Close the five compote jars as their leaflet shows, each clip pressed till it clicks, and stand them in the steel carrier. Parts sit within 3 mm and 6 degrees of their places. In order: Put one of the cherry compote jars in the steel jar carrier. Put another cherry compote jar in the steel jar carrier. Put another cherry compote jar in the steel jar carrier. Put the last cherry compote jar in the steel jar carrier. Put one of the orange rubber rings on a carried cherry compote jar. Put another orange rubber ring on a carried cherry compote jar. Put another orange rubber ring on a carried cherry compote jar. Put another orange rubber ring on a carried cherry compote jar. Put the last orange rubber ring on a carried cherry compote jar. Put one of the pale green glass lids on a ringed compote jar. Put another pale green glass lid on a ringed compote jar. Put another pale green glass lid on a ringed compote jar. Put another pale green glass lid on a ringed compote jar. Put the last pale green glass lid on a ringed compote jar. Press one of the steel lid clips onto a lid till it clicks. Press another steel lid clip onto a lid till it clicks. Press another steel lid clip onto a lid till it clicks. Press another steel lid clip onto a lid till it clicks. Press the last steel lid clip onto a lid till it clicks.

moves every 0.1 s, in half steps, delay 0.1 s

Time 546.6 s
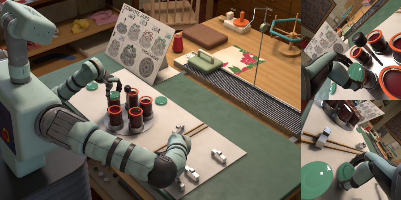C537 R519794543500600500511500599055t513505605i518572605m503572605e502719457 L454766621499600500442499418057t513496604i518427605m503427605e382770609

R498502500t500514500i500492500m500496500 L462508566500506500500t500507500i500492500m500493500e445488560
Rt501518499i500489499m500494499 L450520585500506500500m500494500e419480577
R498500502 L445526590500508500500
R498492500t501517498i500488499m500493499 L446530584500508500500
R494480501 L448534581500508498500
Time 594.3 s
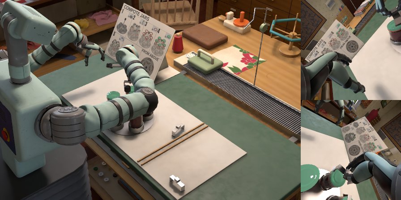C537 R473756632500600500518499598011t513527604i518550606m503552605e490717537 L429754669499600500418499443073t513503604i518418605m504419605e349750638

R500508500
R500518500500502500500
R500530498
R502536498
R500532498
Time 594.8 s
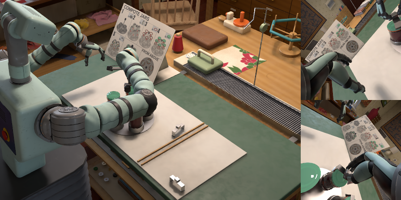C537 R474761632500600500519500598011t513527604i518550606m503552605e489719538 L429754669499600500418499443073t513503604i518418605m504419605e349750638

R500524496e498504500
R500518496
R500514498
R498514498
R500514498
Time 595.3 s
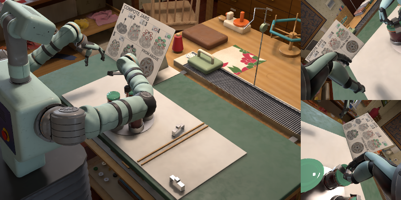C537 R474766632500600500519500598011t513526604i518550605m503551605e488721537 L429754669499600500418499443073t513503604i518418605m504419605e349750638

hold
hold
R502500498
R502490498
R502488500
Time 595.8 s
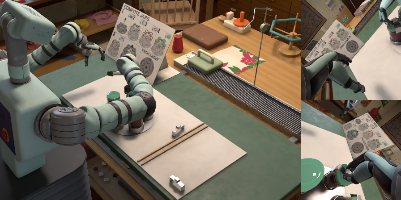C537 R474766632500600500519500598012t513526604i518550605m503551605e488721537 L429754669499600500418499443073t513503604i518418605m504419605e349750638

R498486500
hold
R498494496
hold
hold
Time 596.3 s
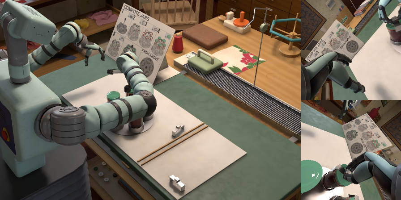C537 R474764632500600500519500598012t512526604i518550605m503551605e489720538 L429754669499600500418499443073t513503604i518418605m504419605e349750638

hold
hold
R498504498
R498510498
R500508496
R500504496
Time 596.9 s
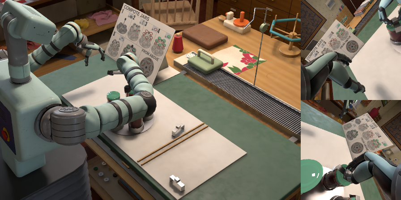C537 R474765632500600500519500598012t512526604i518550605m503551605e488721538 L429754669499600500418499443073t513503604i518418605m504419605e349750638

R498500498t502512497m500496498
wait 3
R500500498t501506499i500496499m500498499
Rt500500499i500500501m501500500
Rt500499500i500501500m500501500
R500498496t500499500i500502500m500502500
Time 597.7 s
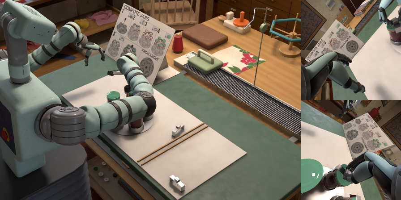C537 R474766632500600500519500598013t513525605i518550606m503551605e488721538 L429754669499600500418499443073t513503604i518418605m504419605e349750638

R500482496500502500500t500499500i500502499m500503500
R505466491t500498500i500503500m500503500
R526466467500506500500t500493500i500509500m500508500
R547474441500512500500t500493500i500510500m500508500
R561490426500514500500
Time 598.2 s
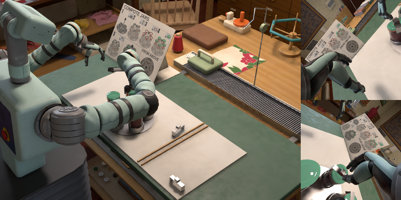C537 R476760629500600501521499598021t513522605i518555606m503556605e492718535 L429754669499600500418499443073t513503604i518418605m504419605e349750638

R565502421500516500500
R568508417498516500500
R570510415498516500500
R568512415498516500500
R566512415498516502500
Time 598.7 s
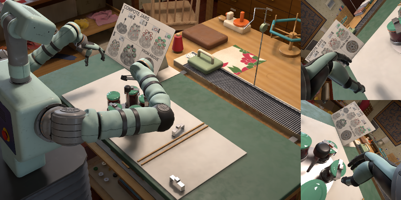C537 R494759608501600501535499594033t513516605i518562605m503562605e504718514 L429754669499600500418499443073t513503604i518418605m504419605e349750638

R562514413500516502500
R557514410500516500500
R549514407498516500500
R543514406498514500500e506484414
R535516405498514500500e500482411
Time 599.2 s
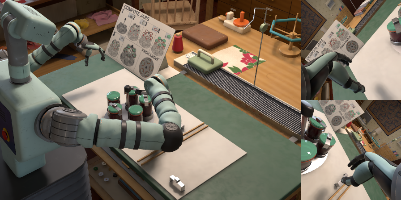C537 R510762584500600501549499587033t513516605i518562605m503562605e509718489 L429754669499600500418499443073t513503604i518418605m504419605e349750638

R529516405498516500500e494482413
R522514400500516500500
R514512395500516502500
R508514394498516502500
R504518396498516500500
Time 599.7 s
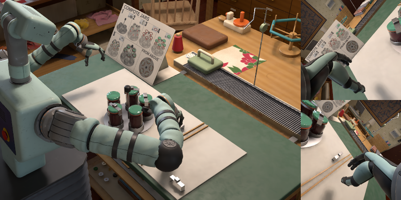C537 R518766557501600501561499579033t513516605i518562605m503562605e506712464 L429754669499600500418499443073t513503604i518418605m504419605e349750638

R502514396498516500500
R502514394500516502500
R500520395500516502500
R499526401498514500500
R499528419498512500500
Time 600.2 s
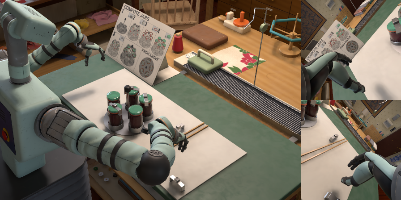C537 R518770528500600501573499569033t513516605i518562605m503562605e495700442 L429754669499600500418499443073t513503604i518418605m504419605e349750638

R499528441500510500500
R500526466500506500500
R500522484498504500500
R499516494
hold
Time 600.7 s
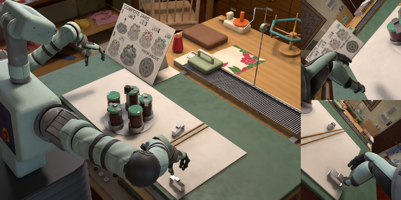C537 R518776514501600500578499563033t513516605i518562605m503562605e490695436 L429754669499600500418499443073t513503604i518418605m504419605e349750638

R498504498
hold
hold
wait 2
R498500502
hold
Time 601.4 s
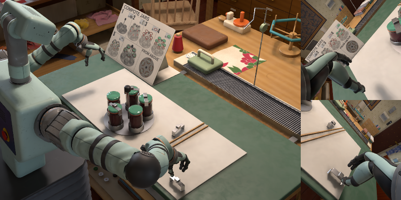C537 R519777513501600500578500563033t513516605i518562605m503562605e490696436 L429754669499600500418499443073t513503604i518418605m504419605e349750638

hold
R498502500
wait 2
R498518500
R496534502500498500500
R498536502
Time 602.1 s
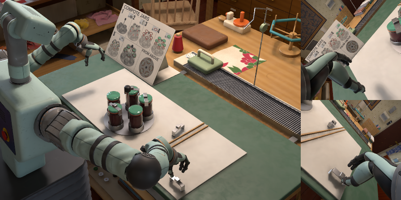C537 R518780514500600500578500563033t513516605i518562605m503562605e491697437 L429754669499600500418499443073t513503604i518418605m504419605e349750638

R500532500
R498524498
R498516500
hold
R500504500
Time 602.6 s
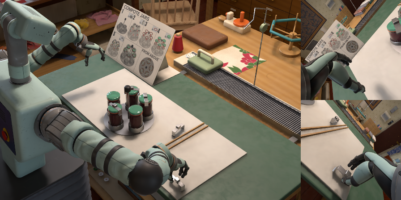C537 R518786514500600500577500563033t513516605i518562605m503562605e492704437 L429754669499600500418499443073t513503604i518418605m504419605e349750638

hold
hold
R498500496t500505500i500497500m500497500
Rt500507500i500495500m500495500
R498502496i500494500m500495500
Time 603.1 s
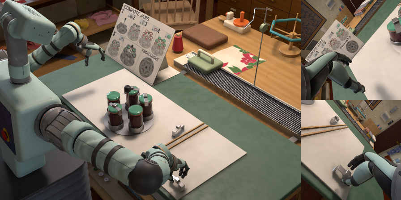C537 R518786514501600500577500563030t513518605i518561605m503561605e492704437 L429754669499600500418499443073t513503604i518418605m504419605e349750638

Rt500506500i500494500m500495500
Rt500505500i500494500m500495500
Rt500504500i500494500m500495500
Rt500505500i500494500m500495500
Rt500501500i500498500m500495500
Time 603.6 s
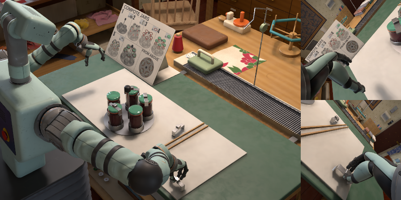C537 R518786514501600500577500563014t513526605i518553606m504553606e492704437 L429754669499600500418499443073t513503604i518418605m504419605e349750638

Rt500502499i500498499m500499499
R498500500t500507498i500496498m500499499
R498492500t501512497i499493498m500498499
R498480502502498500500t501513496i499492498m500497499
R492468515500490500500m500496498
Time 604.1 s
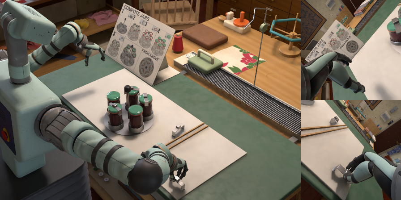C537 R518785514500600500577500563012t513527605i518551605m503552606e491703437 L429754669499600500418499443073t513503604i518418605m504419605e349750638

R484462534500482500500
R474460553500472500500i500491497
R466460569500466500500
R461466578500462500500
R461470578500462500500e530516540
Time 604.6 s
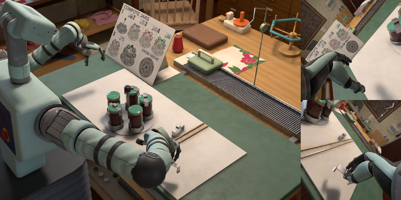C537 R512774527501600500560500580011t512527605i518551606m503552605e494701440 L429754669499600500418499443073t513503604i518418605m504419605e349750638

R459472578502464500500e531514548
R459474578502464502500
R459472576500462502500
R459472576500462500500
R459474580502464500500
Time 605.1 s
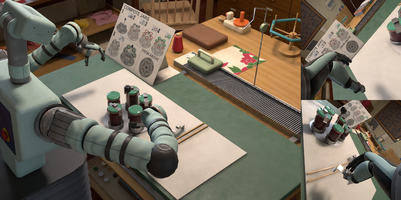C537 R502766550500600500528500596011t512527605i518551606m503552605e502706454 L429754669499600500418499443073t513503604i518418605m504419605e349750638

R460476582502464500500
R460478582502464500500
R456478582502464500500
R455478579500462500500
R455476577500462500500
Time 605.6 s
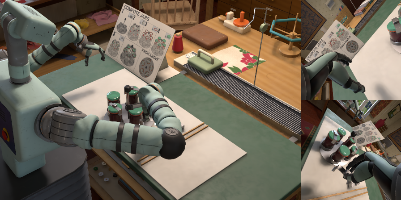C537 R491759573500600500493500600011t512527605i518551606m503552605e509710476 L429754669499600500418499443073t513503604i518418605m504419605e349750638

R455478577502464500500
R457482576502466500500
R467488563502470500500
R476496548502478500500
R485506528502486500500
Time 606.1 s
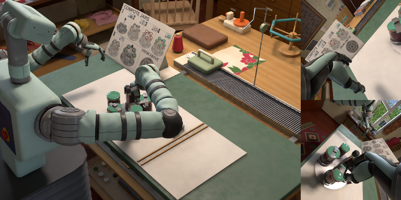C537 R480755593500600500462500592011t512527605i518551606m503552605e508711500 L429754669499600500418499443073t513503604i518418605m504419605e349750638

R490512513502492498500
R496510504502496498500
hold
hold
hold
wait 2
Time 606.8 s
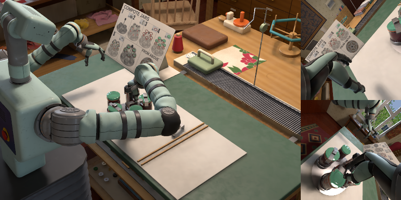C537 R478756596500600501456499590011t512527605i518551606m503552605e507713505 L429754669499600500418499443073t513503604i518418605m504419605e349750638

hold
R500502496
hold
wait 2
R498508498500504500500
R498516498500506500500
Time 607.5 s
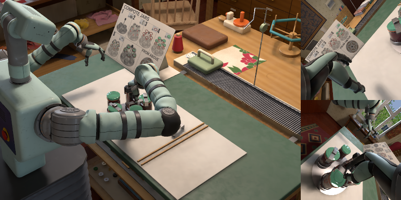C537 R479756596500600501457499590011t512527605i518551606m503552605e507714505 L429754669499600500418499443073t513503604i518418605m504419605e349750638

R500528498
R500538498
R500532498
R500522500
R500518500
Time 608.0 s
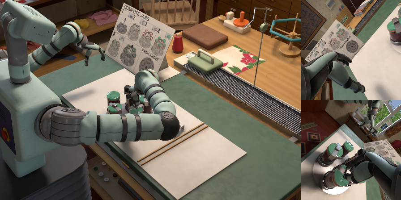C537 R479764596500600501459499591011t512527605i518551606m503552605e507718505 L429754669499600500418499443073t513503604i518418605m504419605e349750638

R500514498
R500514496
R502516496
R502514498
hold
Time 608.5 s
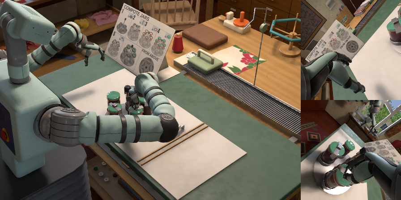C537 R479766596500600501459499591011t513527604i518550605m503551604e506719505 L429754669499600500418499443073t513503604i518418605m504419605e349750638

R500502498
R500492498
R500490498
R498488498
R496490498
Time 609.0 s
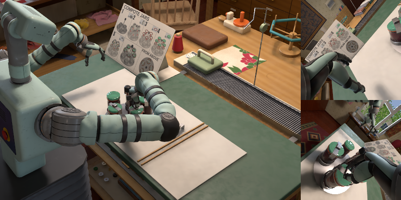C537 R479765596500600501459500591012t513527604i518551605m503552605e506719505 L429754669499600500418499443073t513503604i518418605m504419605e349750638

hold
hold
hold
R498502498
R498506498
R498508498
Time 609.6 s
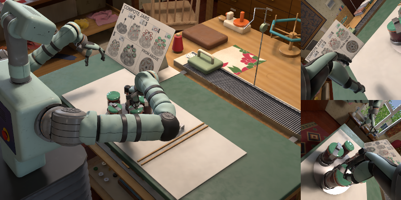C537 R479765596500600501459499591012t513527604i518551605m503552605e506718505 L429754669499600500418499443073t513503604i518418605m504419605e349750638

R498506500
hold
R500502498
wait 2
R498498498t502509498i499494498m500498500
R498496498t501503499i500498499m500499500
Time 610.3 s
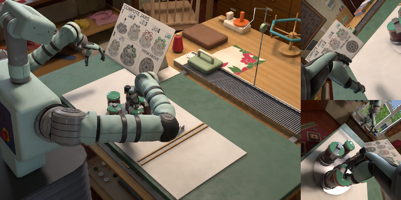C537 R479766596500600501459499591012t513527604i518550605m503552605e506719505 L429754669499600500418499443073t513503604i518418605m504419605e349750638

Rt500499500i500501500m500501500
R498494498t500499500i500501500
R500480498t500498500i500502500m500502500
R508470497500498500500t500498500i500502500m500503500
R537486490500490500500t500495500i500507500m500506500
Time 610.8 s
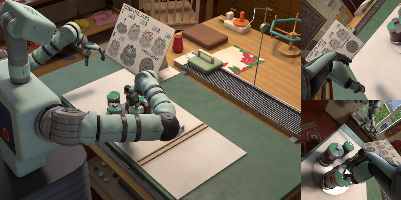C537 R479763596500600501459499591015t513525605i518552606m503553605e507718505 L429754669499600500418499443073t513503604i518418605m504419605e349750638

R568510486500484500500t500492500i500510500m500509500
R584526486500480500500i500508500m500507500
R588532486500478500500
R586538486500478500500
R584540486500478498500
